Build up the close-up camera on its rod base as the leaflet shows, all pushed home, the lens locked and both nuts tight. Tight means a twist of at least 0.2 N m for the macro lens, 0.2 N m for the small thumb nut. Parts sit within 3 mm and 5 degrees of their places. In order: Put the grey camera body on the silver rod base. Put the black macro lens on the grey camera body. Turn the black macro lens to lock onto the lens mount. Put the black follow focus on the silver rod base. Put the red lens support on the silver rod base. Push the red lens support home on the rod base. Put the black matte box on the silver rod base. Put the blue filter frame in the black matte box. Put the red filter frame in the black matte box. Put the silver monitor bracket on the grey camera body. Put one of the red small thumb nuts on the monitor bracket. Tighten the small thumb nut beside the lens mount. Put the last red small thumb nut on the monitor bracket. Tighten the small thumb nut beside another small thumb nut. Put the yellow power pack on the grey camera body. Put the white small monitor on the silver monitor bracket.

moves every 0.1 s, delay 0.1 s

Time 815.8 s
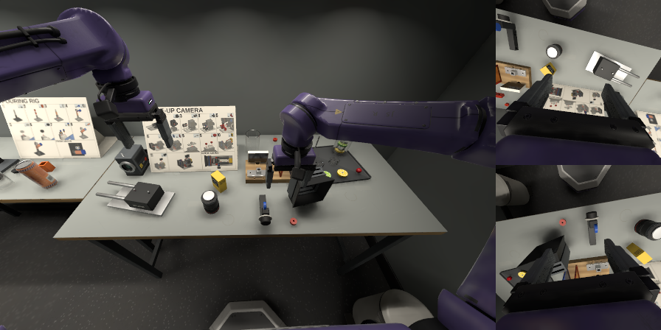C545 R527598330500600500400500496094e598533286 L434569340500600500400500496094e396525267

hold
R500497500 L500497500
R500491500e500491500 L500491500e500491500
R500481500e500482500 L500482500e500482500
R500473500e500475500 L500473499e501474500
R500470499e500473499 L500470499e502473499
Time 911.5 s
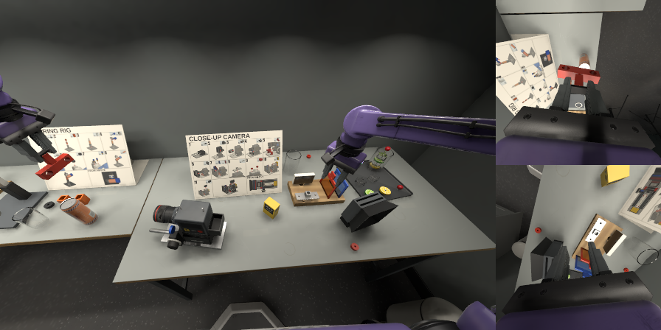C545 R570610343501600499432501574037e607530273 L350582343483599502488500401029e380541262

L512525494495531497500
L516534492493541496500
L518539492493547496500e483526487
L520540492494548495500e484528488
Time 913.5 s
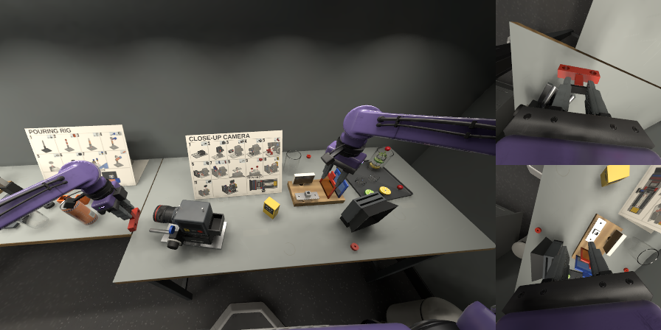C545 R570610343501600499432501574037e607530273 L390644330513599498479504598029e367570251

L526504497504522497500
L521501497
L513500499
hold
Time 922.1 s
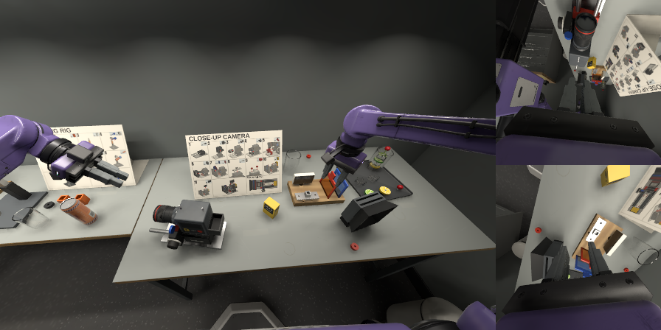C545 R570609343501600499432501574037e607530273 L412591327576564492511500599014e366566249

hold
hold
hold
B500500496
B500500488
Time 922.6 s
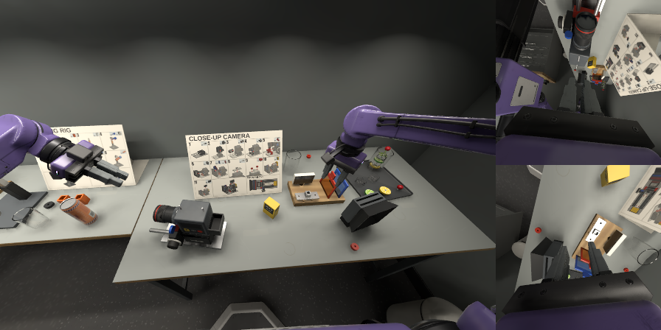C545 R570609343501600499432501574037e607530273 L412591327576564492511500599014e367566249

B500500478
B500500470
R502500500 L502499501 B500500462
R502500499 B500500454
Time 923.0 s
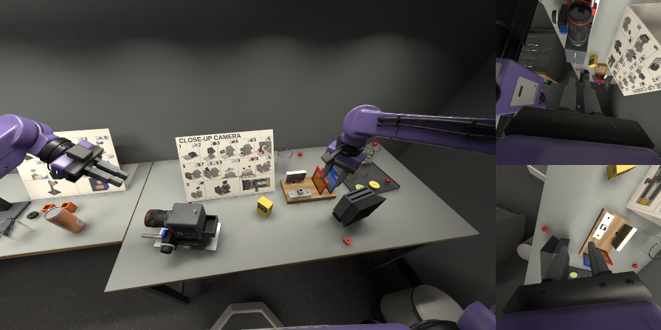C545 R570609343501600499432501574037e606530274 L412591327576564492511500599014e366566247

B500500447
L501500500 B500500441
B500500435
R501500500 B500500429
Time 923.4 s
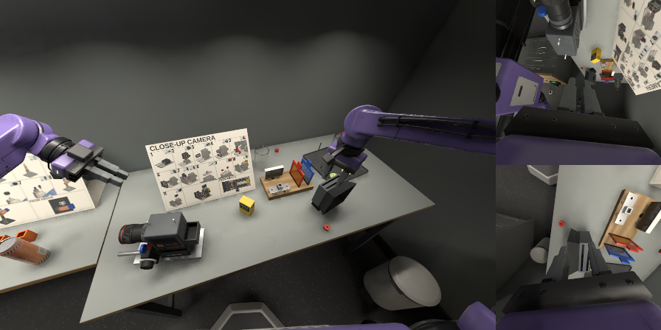C545 R570609343501600499432501574037e606530275 L412591328576564492511500599014e366566246

B500500425
L501499500 B500500421
R501500499 B500500418
L501499500500501500500 B500500416
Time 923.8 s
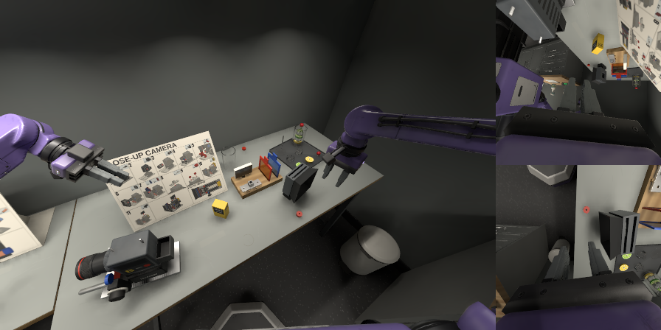C545 R570609343501600499432501574037e606530275 L413591328576564491511500599014e366566245

B499500416
B499500416
B500500416
L500500499 B500500418
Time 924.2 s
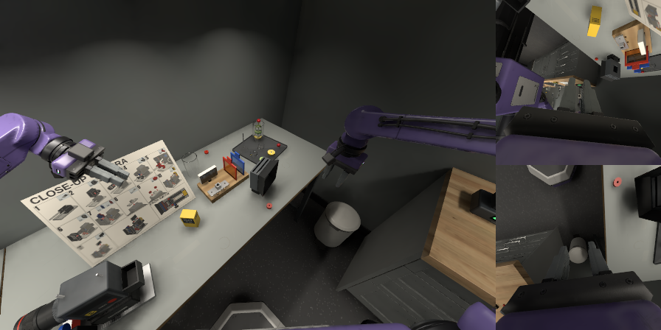C545 R570609343501600499432501574037e606530275 L413590328576564491512500599014e366565245

B500500421
B500500424
B500500428
B500500434
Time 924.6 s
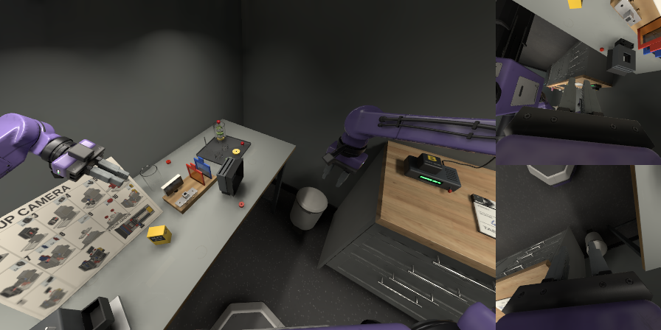C545 R570609343501600499432501574037e606530275 L413590328576564491512500599014e366565246

B500500441
R499500500 L499500499 B500500447
B500500454
L499500499500499500500 B500500462
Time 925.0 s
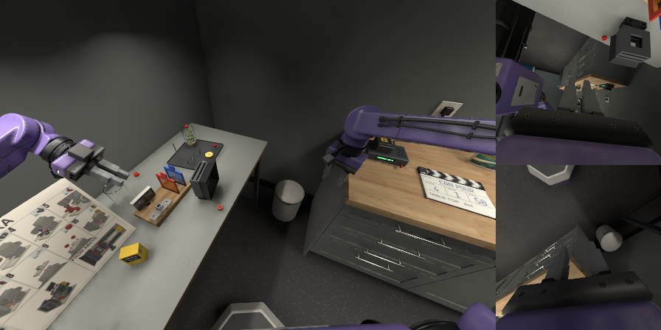C545 R570610343501600499432501574037e606530274 L413590328576564491512500599014e366566247

R499499500 B500500471
L499500499 B500500479
B500500487
R498500501 L498500499
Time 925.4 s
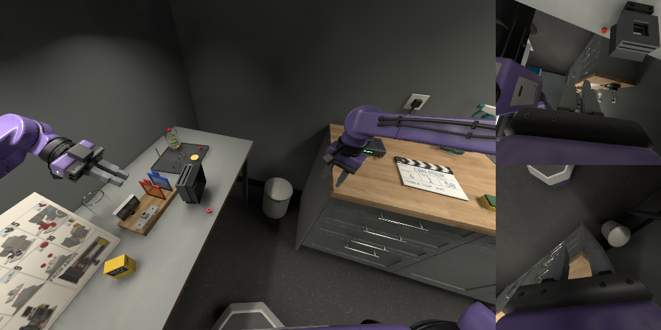C545 R570609343501600499432501574037e607530273 L412590328576564491511500599014e366566249

hold
R499500500
hold
hold
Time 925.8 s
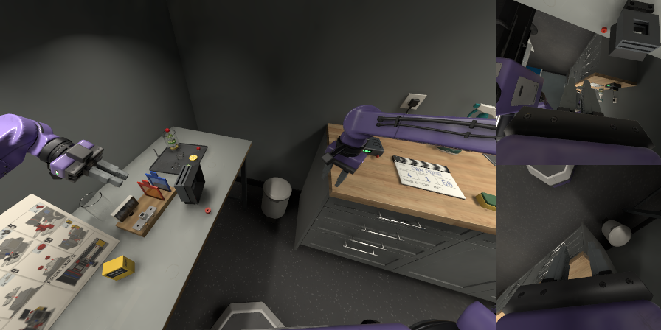C545 R570609343501600499432501574037e607530273 L412591327576564491511500599014e367566249

L506504509507506504540
L513508519514512509540
L522515534523522515540
L528520544529530520540
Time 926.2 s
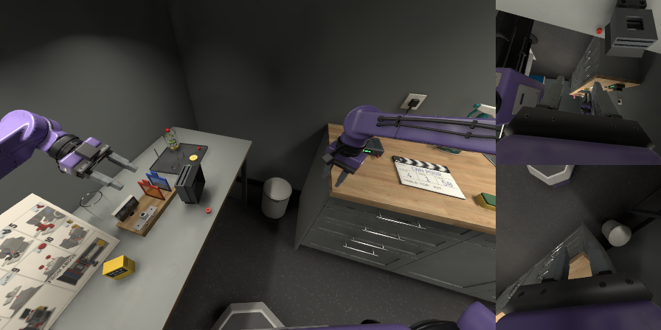C545 R570609343501600499432501574037e607530273 L415592332571570491521491597063e368564252

L532524551531537523531
L533526552530541524500
L532528551526543525500
L530530549523544525500e541494553
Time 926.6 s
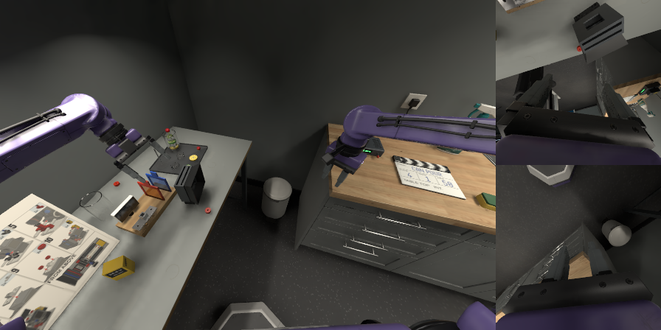C545 R570609343501600499432501574037e607530272 L426601349545589493567472569094e377555269

L526534545519546526500
L522538540515546525500
L515537528510539522500
L507533516507530517500
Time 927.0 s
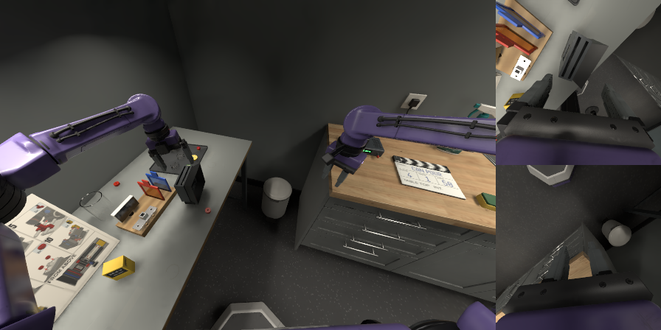C545 R570610343501600499432501574037e607530272 L435613365512599497598488515094e392554288

L501521506504518510500
hold
L499502500
hold
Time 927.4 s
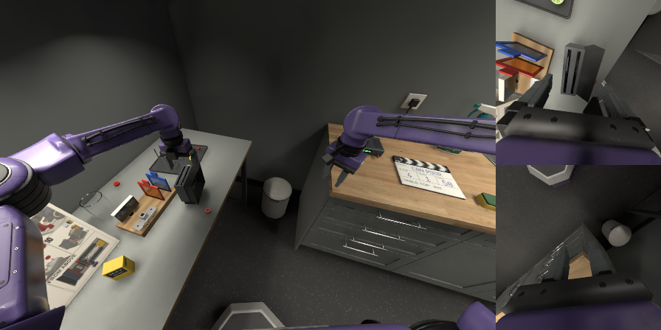C545 R570609343501600499432501574037e607530273 L436620367500600500600500494094e398556293

hold
hold
hold
L500509500
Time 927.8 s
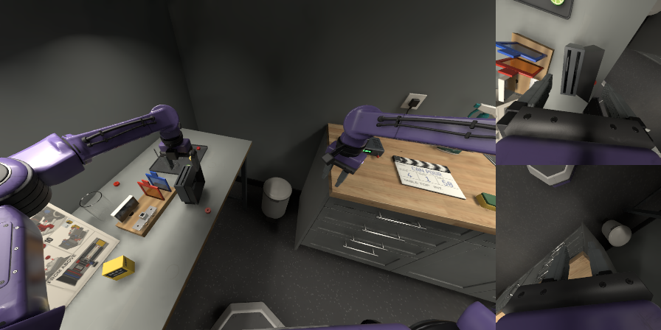C545 R570610343501600499432501574037e607530272 L436620367500600500600500494094e398556293

L501519500501499500500
L501531500
L500536500e498517504
L500532500e498517503
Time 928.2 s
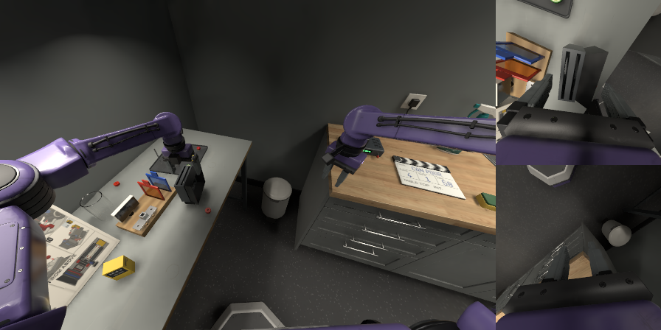C545 R570609343501600499432501574037e607530273 L436628368500600500600500495094e398558294

L500522500
L500511500
hold
hold
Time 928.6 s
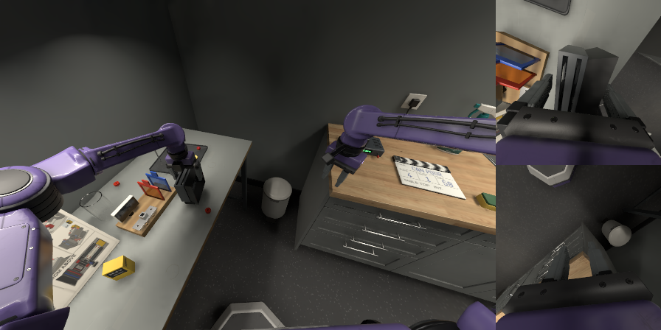C545 R570609343501600499432501574037e607530272 L436635368500600501600500495094e398563295

hold
L500500500500500500460
L500500500500500500460
L500499500500500500460
L500499500500500500490
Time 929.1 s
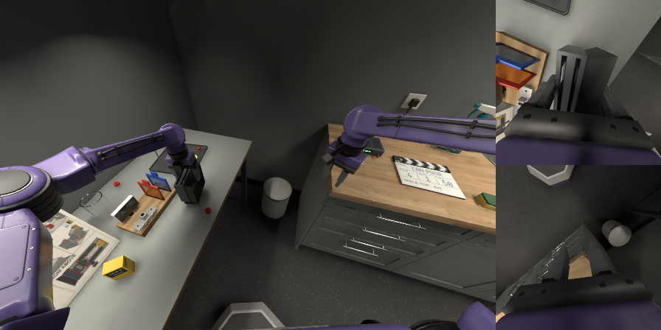C545 R570609343501600499432501574037e607530272 L436635368500600501600500495077e397563295

L500499500500500500490
L500499499500500500490
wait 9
L500489500
L500477499
L500461497
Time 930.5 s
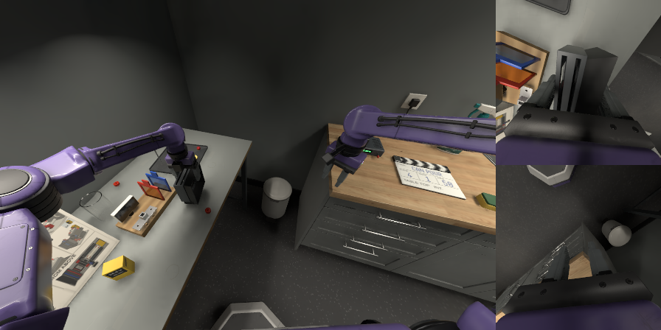C545 R570609343501600499432501574037e607530272 L436634367500600500600500495077e397562294

L500449493
L498437488
L497429482e492472483
L496426478
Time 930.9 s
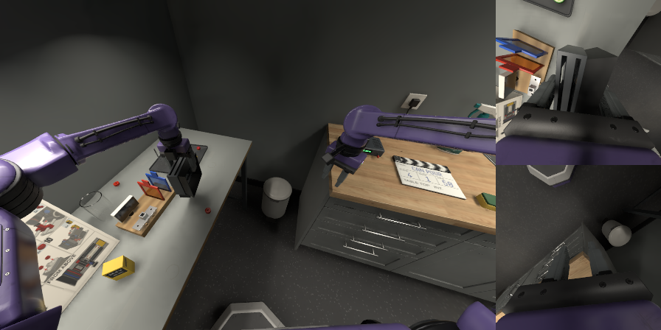C545 R570609343501600499432501574037e607530272 L436615365500600500600500495077e396555291

L496426476
L496426476
L496428476
L497438479
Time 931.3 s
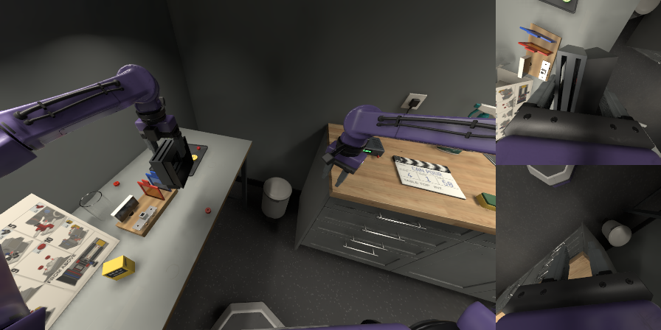C545 R570609343501600499432501574037e607530272 L434589356500600500600500495077e394544284

L497453484
L498473491e500492494
L499488496e499498498
hold
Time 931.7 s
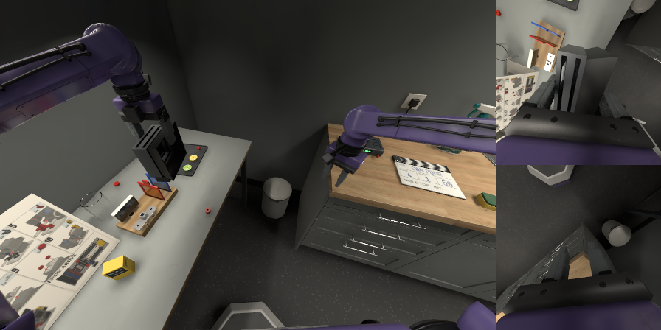C545 R570609343501600499432501574037e607530273 L433574351500600501600500495077e394536279

L500499500
hold
hold
B500500503
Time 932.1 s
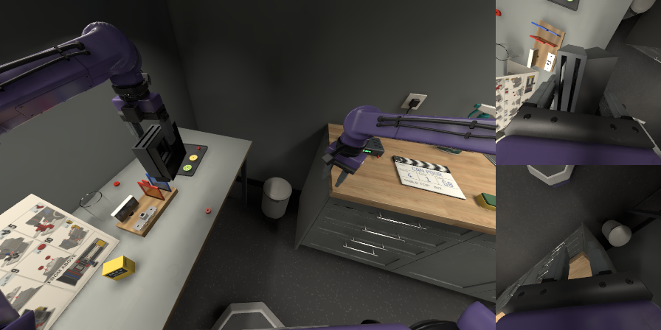C545 R570610343501600499432501574037e607530272 L433574351500600500600500495077e394537278

B500500510
B500500519
B500500528
R498499500 L498499499 B500500535
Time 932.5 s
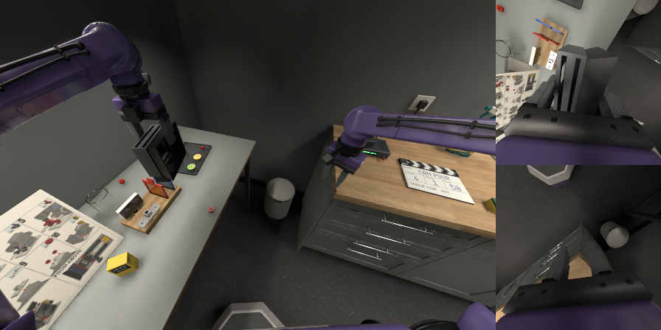C545 R570610343501600499432501574037e607530271 L433574351500600500600500495077e394537279

B500500542
L499498498 B500500548
L499498499 B499500555
R499500500 L499498499 B499500561
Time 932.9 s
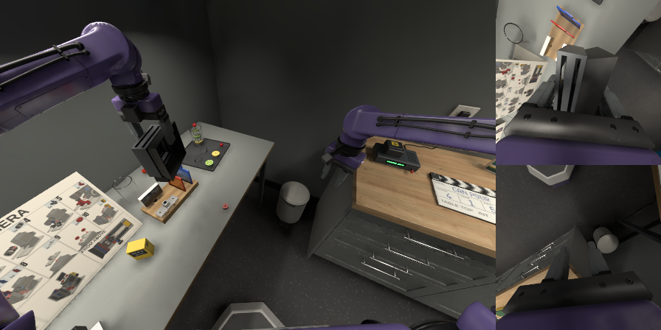C545 R570610343501600499432501574037e608530270 L433574351500600500600500495077e395537280

B500500566
B500500571
L499499499 B500500575
B499500579
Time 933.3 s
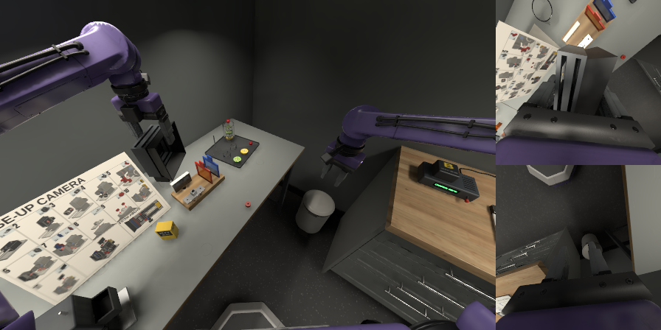C545 R569610343501600499432501574037e608530270 L433574351500600500600500495077e395537281

B499500581
B499500584
B500500585
B500500586
